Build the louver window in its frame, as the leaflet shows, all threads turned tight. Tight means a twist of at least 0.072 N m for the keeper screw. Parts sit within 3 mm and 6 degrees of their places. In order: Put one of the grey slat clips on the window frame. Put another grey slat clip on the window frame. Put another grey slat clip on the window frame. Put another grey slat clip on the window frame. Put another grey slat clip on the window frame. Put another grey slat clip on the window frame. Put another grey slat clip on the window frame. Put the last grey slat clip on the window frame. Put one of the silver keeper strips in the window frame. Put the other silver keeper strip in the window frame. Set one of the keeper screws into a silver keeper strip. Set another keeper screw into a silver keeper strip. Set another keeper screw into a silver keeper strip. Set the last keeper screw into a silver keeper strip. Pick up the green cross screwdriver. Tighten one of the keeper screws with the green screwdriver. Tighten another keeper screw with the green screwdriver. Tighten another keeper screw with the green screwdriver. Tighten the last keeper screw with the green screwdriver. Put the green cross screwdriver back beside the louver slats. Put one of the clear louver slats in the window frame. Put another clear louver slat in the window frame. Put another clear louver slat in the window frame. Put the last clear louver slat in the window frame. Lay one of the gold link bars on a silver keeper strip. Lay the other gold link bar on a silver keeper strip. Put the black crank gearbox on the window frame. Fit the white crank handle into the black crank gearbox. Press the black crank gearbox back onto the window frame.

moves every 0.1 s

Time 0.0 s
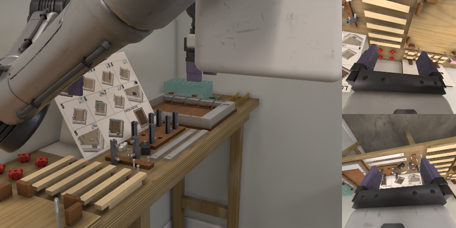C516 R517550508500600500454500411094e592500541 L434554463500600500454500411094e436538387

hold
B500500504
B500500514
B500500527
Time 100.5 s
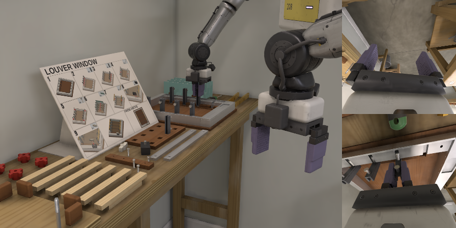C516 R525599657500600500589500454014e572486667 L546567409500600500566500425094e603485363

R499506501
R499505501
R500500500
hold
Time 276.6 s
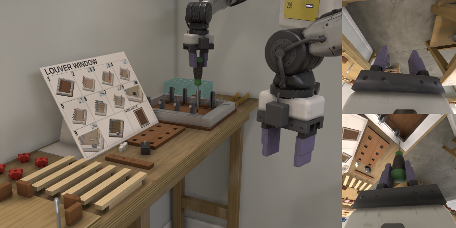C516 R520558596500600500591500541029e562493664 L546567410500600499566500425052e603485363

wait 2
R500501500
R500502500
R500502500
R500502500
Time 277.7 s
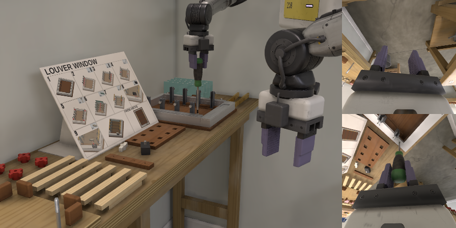C516 R520559596500600500591500541029e562493664 L546567410500600499566500425052e603485363

hold
hold
hold
R500503500
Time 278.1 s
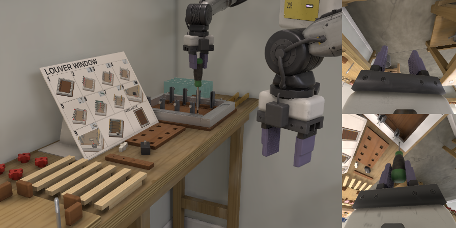C516 R520559596500600500591500541029e562493664 L546567410500600499566500425052e603485363

hold
hold
R501503500500506501500
R501503500500516501500
R500503500500524500500
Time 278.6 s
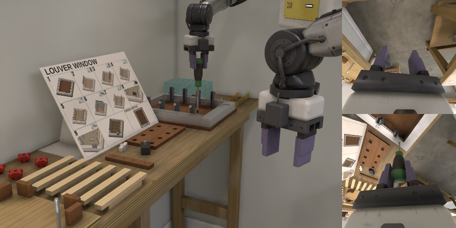C516 R520559596499600500596500527029e562493664 L546567410500600499566500425052e603485363

R500503500500527500500
R500503500500528500500
R500503500500528500500
R500503500500527500500
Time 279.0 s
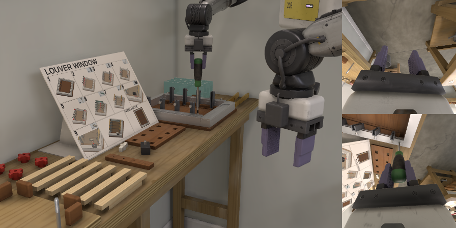C516 R520559597500600500599500487029e562493664 L546567410500600499566500425052e603485363

R500503500500527500500
R502503500500528501500
R500503500500528500500
R500503500500527500500
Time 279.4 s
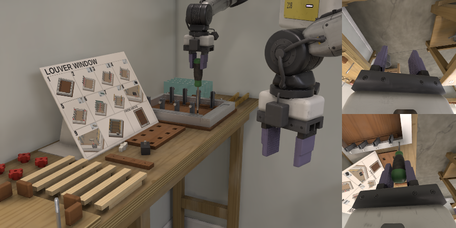C516 R520559597500600500586500449029e562493664 L546567410500600499566500425052e603485363

R501503500500527500500
R500503500500528500500
R501503500500528500500
R501503500500527500500
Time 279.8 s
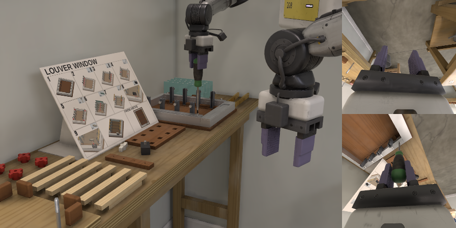C516 R520559597500600500560500420029e562494664 L546567410500600499566500425052e603485363

R501504500500527500500
R501503500500528500500
R501503500500528500500
R501503500500527500500
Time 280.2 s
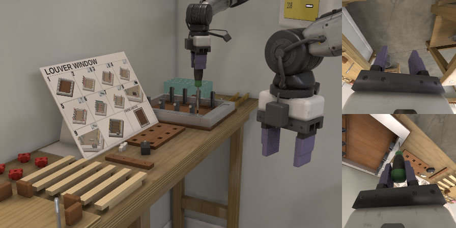C516 R520559597500600500523500403029e562494664 L546567410500600499566500425052e603485363

R501503500500527500500
R501503500500528500500
R499503500500528499500
R499504500500528499500
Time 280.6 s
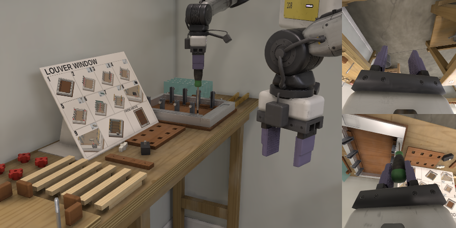C516 R520559597501600500483500401029e562494664 L546567410500600499566500425052e603485363

R501503498501527500500
R502503498501527501500
R501503500500527500500
R501503501499528500500
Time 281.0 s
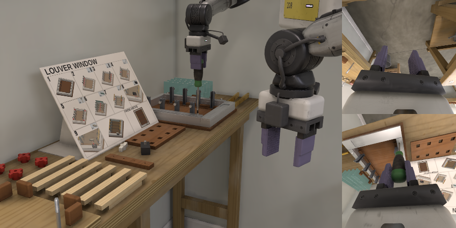C516 R520559597501600500447500415029e562495664 L546567410500600499566500425052e603485363

R501504499500528500500
R501504499500527500500
R499503500500527499500
R501503499500528500500
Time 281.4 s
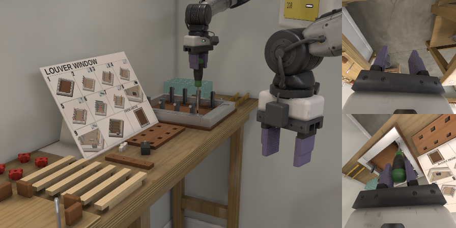C516 R520559597501600500418501443029e562495664 L546567410500600499566500425052e603485363

R501503499500528500500
R501501499500520500500
R500499500
R501498499500499500500
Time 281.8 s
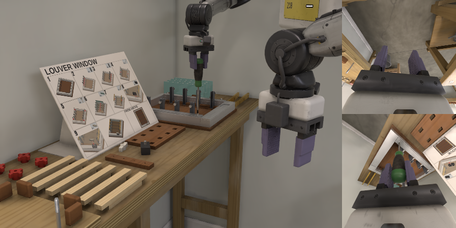C516 R520559596501600500407501463029e562495664 L546567410500600499566500425052e603485363

R501498499500495500500
hold
R499499500500498499500
R499498500
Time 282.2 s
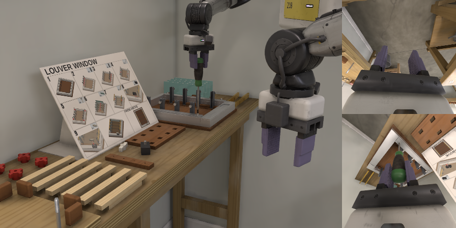C516 R520559596501600500409501458029e562495664 L546567410500600499566500425052e603485363

R499497500
hold
hold
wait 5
R500500500500490500500
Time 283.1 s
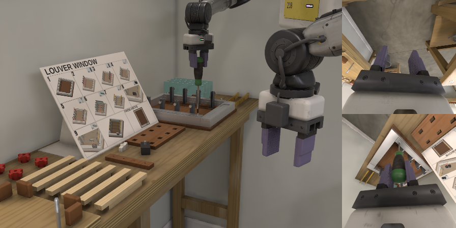C516 R520558596501600500409501458029e562495664 L546567410500600499566500425052e603485363

R500499499500473500500
R500499501499461500500
R500500501499458500500
R500500501500458500500
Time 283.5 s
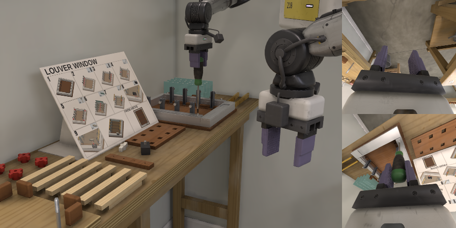C516 R520558596501600500440501420029e562494664 L546567410500600499566500425052e603485363

R499500500500457500500
R499500500500456500500
R500500500500457500500
R500500499500457500500
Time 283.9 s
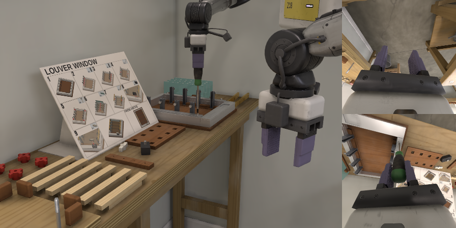C516 R520558596501600501499501400029e562495664 L546567410500600499566500425052e603485363

R500500499500457500500
R500499500500457500500
R500499500500457500500
R500500500500456500500
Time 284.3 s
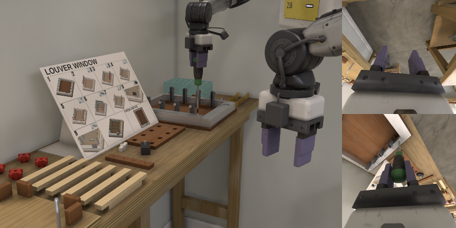C516 R520558596500600501559500419029e562495664 L546567410500600499566500425052e603485363

R500500500500456500500
R500500500500457500500
R500500500500457500500
R500500499500457500500
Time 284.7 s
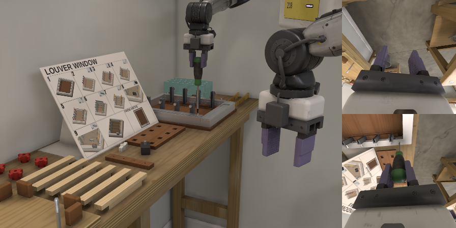C516 R520558596500600501596500471029e562495664 L546567410500600499566500425052e603485363

R500500500500457500500
R500500501499457500500
R500500502499456500500
R500500500500466500500
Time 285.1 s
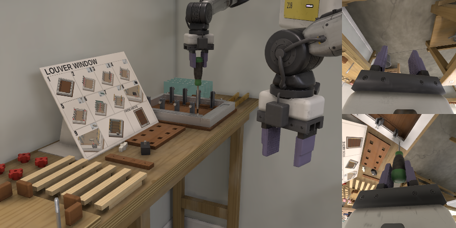C516 R520558596500600500594500534029e563494664 L546567410500600499566500425052e603485363

R500499500500484500500
R500499500500496500500
hold
hold
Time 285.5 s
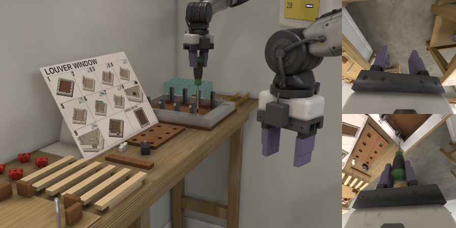C516 R520558596500600500588500547029e563494664 L546567410500600499566500425052e603485363

R500500499
hold
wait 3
R500500501
R500500501500499500500
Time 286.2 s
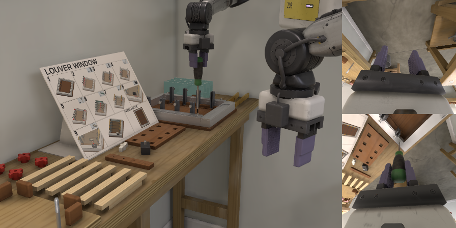C516 R520558596500600500588500547029e563494664 L546567410500600499566500425052e603485363

R500500501
R500500501
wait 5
R500500500
R500501500
R500502500
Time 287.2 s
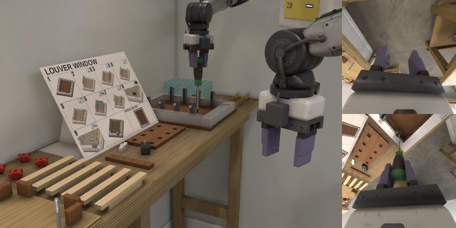C516 R520558597500600500588500548029e563494664 L546567410500600499566500425052e603485363

R500502500
R500502500
R499502500
R499502500
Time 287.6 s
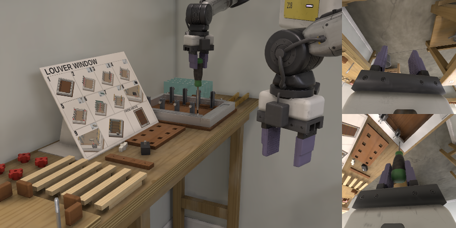C516 R520559597500600500588500548029e563494664 L546567410500600499566500425052e603485363

hold
R500502500
hold
hold
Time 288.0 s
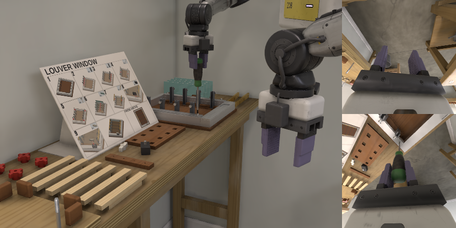C516 R520559597500600500588500548029e563494664 L546567410500600499566500425052e603485363

hold
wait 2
R500502500
R500503500
R501503500500506501500
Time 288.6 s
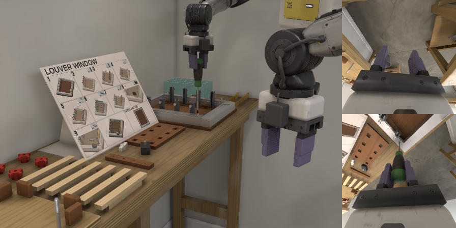C516 R520559597500600500588500548029e563494664 L546567410500600499566500425052e603485363

R501503500500517501500
R500503500500525500500
R500503500500527500500
R500503500500527500500
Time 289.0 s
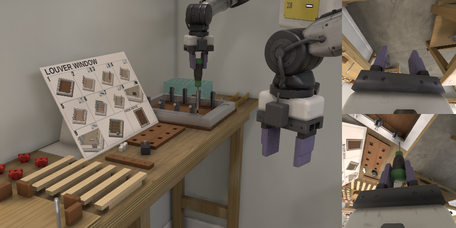C516 R520559597500600500598500519029e563494664 L546567410500600499566500425052e603485363

R500503500500527500500
R500503499501528500500
R500503499501528500500
R500503500500528500500
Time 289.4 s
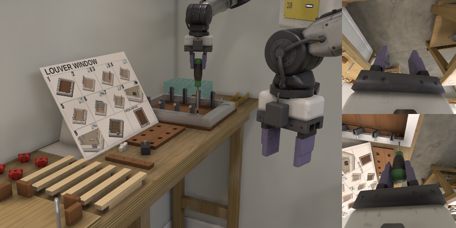C516 R520559596500600501599500484029e562495664 L546567410500600499566500425052e603485363

R500503500500527500500
R500503500500527500500
R500503500500528500500
R502503500500528501500
